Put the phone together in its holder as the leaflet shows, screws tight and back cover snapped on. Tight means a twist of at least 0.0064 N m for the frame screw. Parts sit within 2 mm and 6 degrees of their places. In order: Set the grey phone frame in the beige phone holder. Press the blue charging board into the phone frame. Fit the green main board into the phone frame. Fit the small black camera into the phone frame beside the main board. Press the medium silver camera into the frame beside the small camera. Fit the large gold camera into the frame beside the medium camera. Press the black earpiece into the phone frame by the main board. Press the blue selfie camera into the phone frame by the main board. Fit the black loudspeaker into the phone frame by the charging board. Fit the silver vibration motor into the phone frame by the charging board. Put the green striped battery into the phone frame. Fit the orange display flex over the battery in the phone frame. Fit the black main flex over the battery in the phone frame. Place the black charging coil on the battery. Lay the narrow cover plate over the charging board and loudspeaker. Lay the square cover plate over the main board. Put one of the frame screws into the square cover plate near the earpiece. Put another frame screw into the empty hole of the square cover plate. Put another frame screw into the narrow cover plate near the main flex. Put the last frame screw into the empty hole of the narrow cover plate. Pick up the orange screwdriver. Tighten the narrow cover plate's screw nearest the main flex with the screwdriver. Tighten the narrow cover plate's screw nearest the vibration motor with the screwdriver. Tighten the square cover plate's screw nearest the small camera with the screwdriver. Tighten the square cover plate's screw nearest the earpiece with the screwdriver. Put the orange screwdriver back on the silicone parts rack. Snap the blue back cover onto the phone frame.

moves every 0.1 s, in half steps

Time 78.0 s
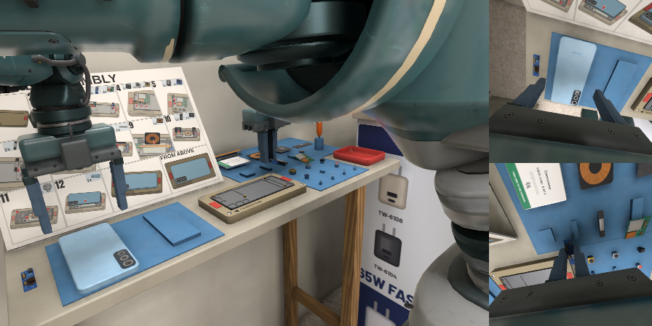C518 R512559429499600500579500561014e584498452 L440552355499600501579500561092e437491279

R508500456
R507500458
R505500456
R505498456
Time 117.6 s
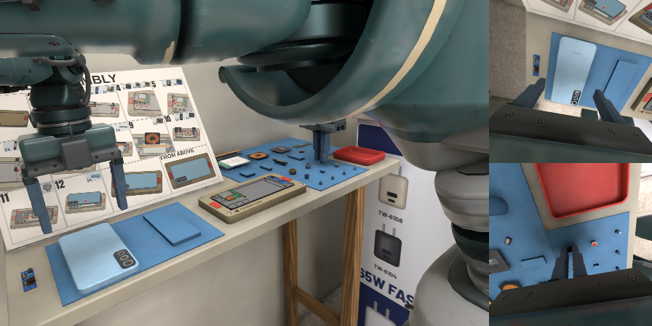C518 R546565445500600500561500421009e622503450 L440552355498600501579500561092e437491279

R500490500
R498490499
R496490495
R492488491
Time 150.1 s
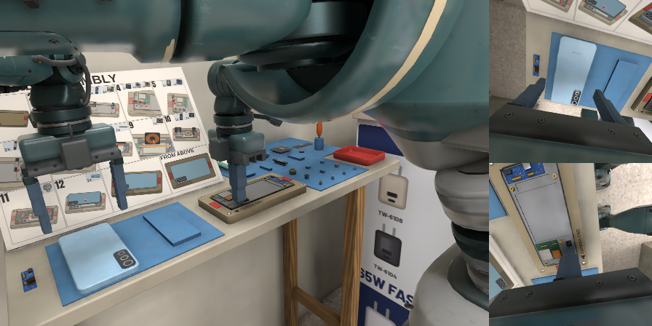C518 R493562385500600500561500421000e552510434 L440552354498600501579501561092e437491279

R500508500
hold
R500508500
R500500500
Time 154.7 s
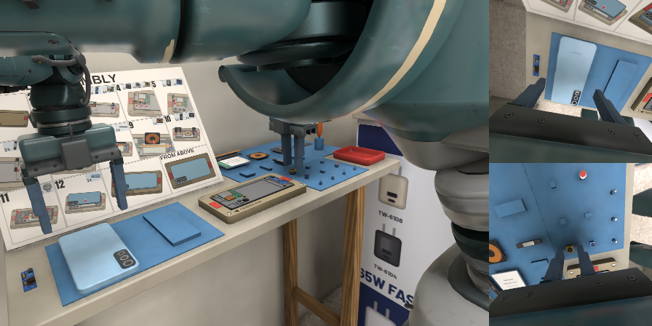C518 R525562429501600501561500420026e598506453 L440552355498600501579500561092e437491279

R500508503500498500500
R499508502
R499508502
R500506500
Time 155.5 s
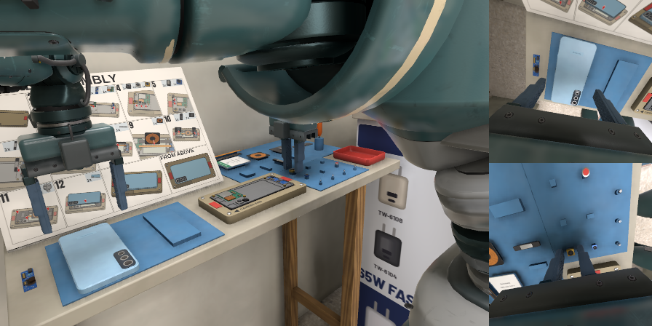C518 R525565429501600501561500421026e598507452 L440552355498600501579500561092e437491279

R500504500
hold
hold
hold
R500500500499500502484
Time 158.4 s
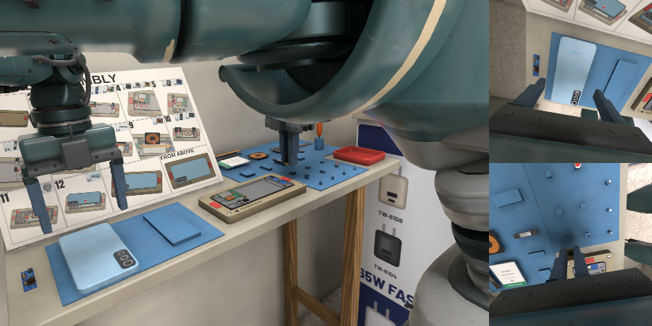C518 R522559425500600500561500421013e594506452 L440552355498600501579501561092e437491279

R468498456
R464500448
R464500448
R463500450
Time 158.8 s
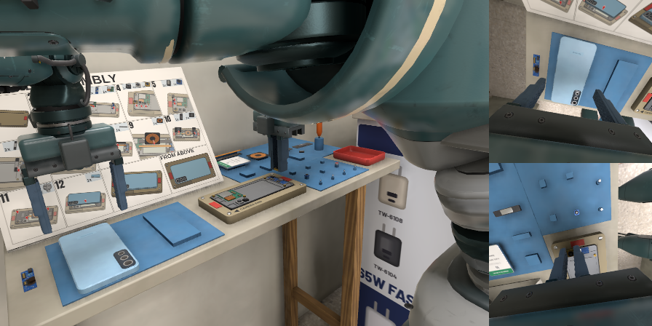C518 R515559415501600500561500421013e583507450 L440552355498600501579501561092e437491279

R461502451
R461502451
R461500451
R461500451
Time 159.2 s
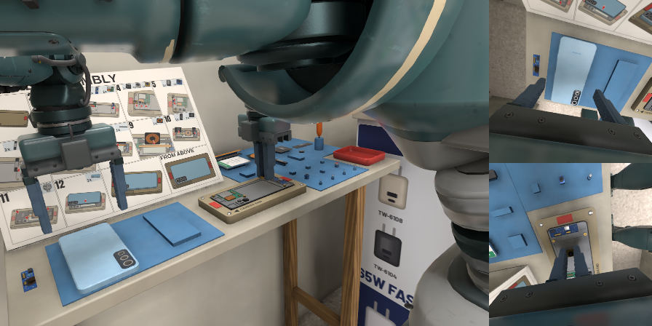C518 R506559403501600500561500421013e571508446 L440552355498600501579501561092e437491279

R461500451
R463500450
R462498447
R462496447
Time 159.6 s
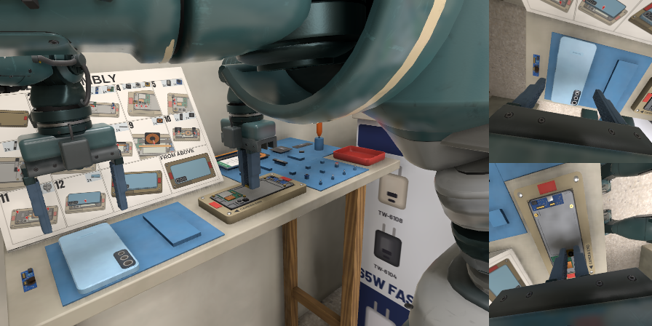C518 R498559393501600500561500421013e560509440 L440552355498600501579501561092e437491279

R464496451
R473500462
R481504476
R486506482
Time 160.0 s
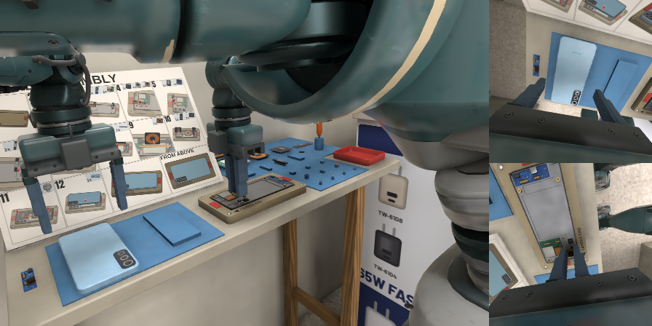C518 R493559386501600500561500421013e552509434 L440552355498600501579501561092e437491279

R488506483
R491506488
R495506494
R497506498
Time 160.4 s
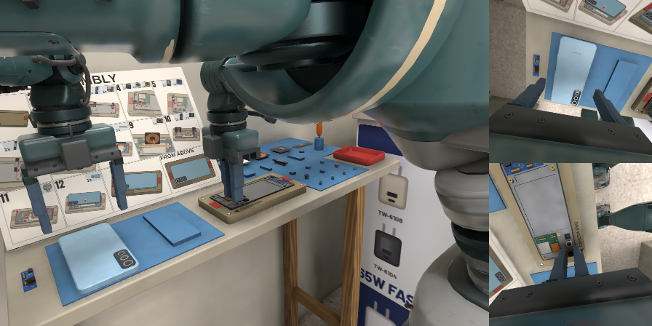C518 R491560383500600500561500421013e550509432 L440552355498600501579501561092e437491279

R498506499
R498506499
R500506500
R499504502
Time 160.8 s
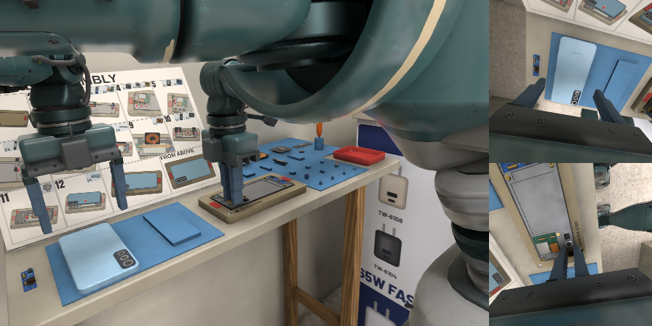C518 R491562383500600500561500421013e550510431 L440552355498600501579500561092e437491279

hold
R500500500
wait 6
R498502499
hold
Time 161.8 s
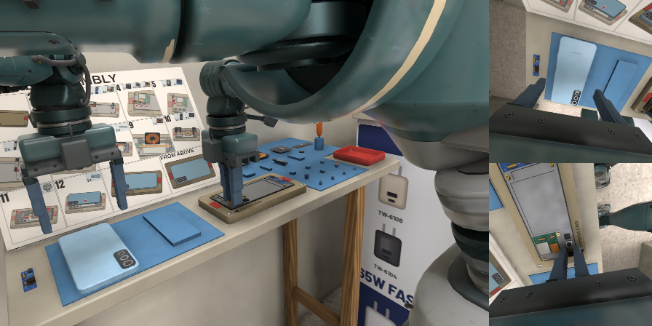C518 R491562383500600500561500421013e550510431 L440552355498600501579501561092e437491279

R498504499
R500504500
hold
R500502500
hold
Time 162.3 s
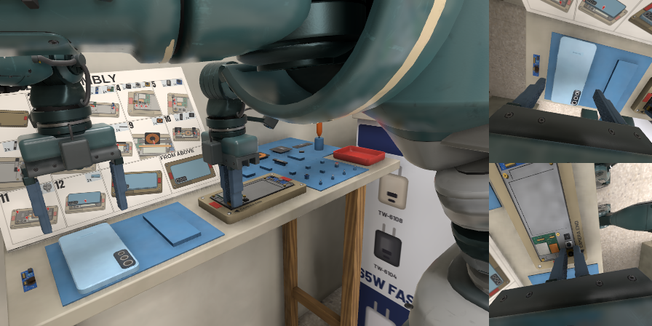C518 R491563383500600500561500421013e550510431 L440552355498600501579500561092e437491279

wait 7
R501500498
hold
hold
hold
R500502500
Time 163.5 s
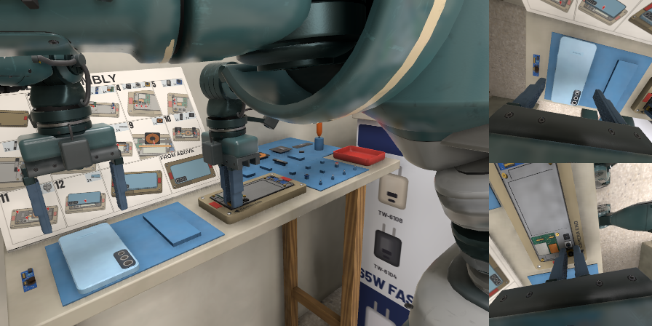C518 R491563383500600500561500421013e550510431 L440552355498600501579500561092e437491279

hold
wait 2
R500502500
hold
hold
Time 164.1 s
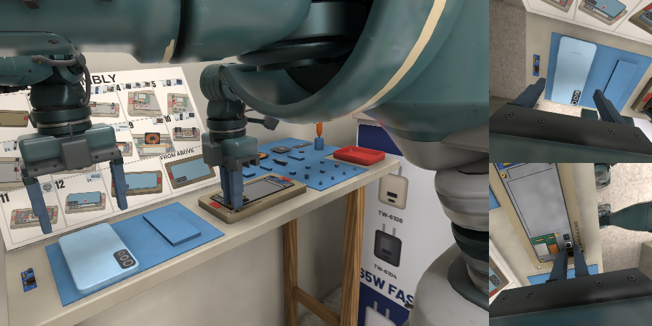C518 R491563383500600500561500421013e550511431 L440552354498600501579501561092e437491279

R500502500
hold
hold
R499504502
hold
R500504500
hold
hold
R500506500
hold
R500500500
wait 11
R500500500500500500514
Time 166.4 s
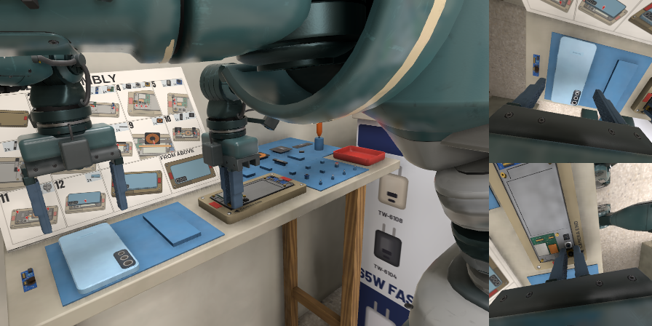C518 R491563383500600500561500421013e550511431 L440552355498600501579500561092e437491279

R500500500500500500505
hold
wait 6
R500498500
R499494502
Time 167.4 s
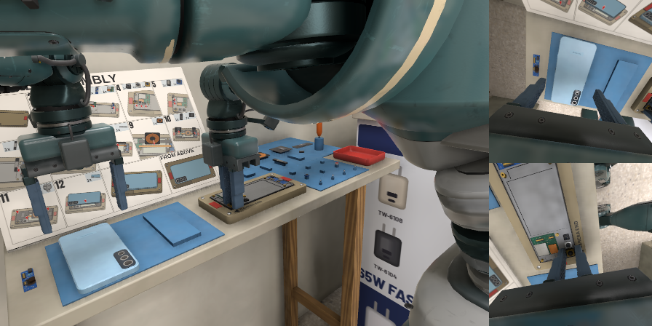C518 R491563383500600500561500421018e550511431 L440552355498600501579500561092e437491279

R499492502
R498492499
R498494499
R500496500
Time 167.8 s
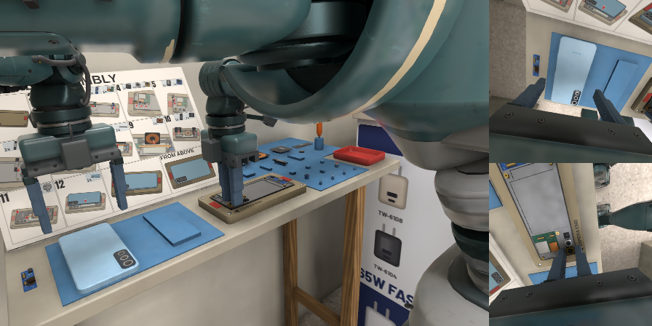C518 R490561383500600500561500421018e549510431 L440552355498600501579500561092e437491279

R500498500
hold
hold
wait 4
R500500500500500500488
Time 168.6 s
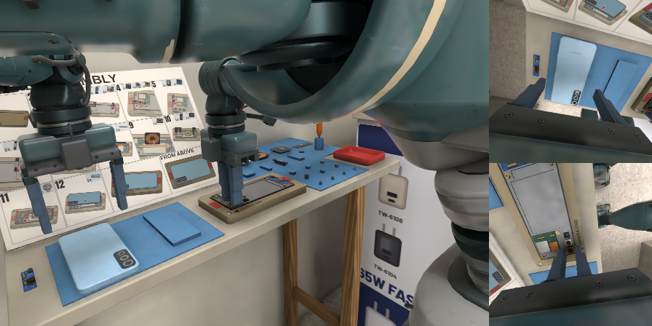C518 R490561383500600500561500421018e549510431 L440552355498600501579500561092e437491279

hold
hold
hold
hold
R502500501
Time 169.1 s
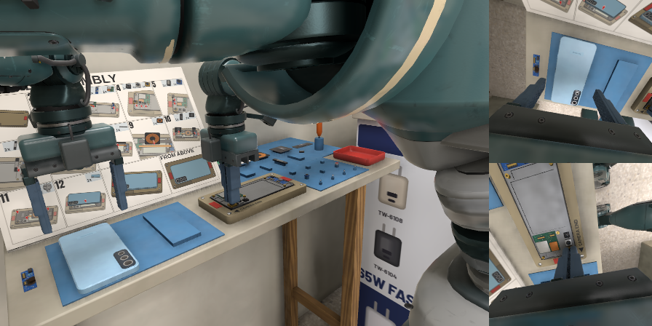C518 R490561383500600500561500421002e549510431 L440552355498600501579500561092e437491279

hold
R500502500
hold
R500504500
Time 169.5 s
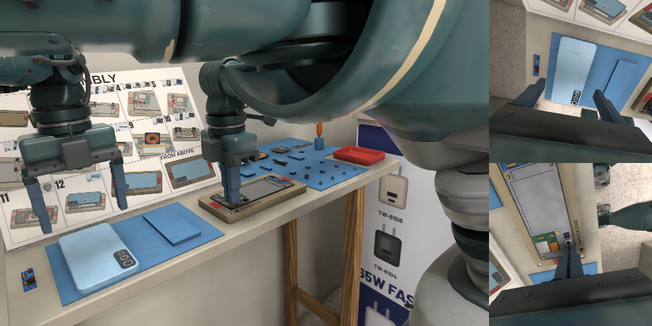C518 R490561383500600500561500421002e549510431 L440552355498600501579500561092e437491279

hold
hold
R500502500
hold
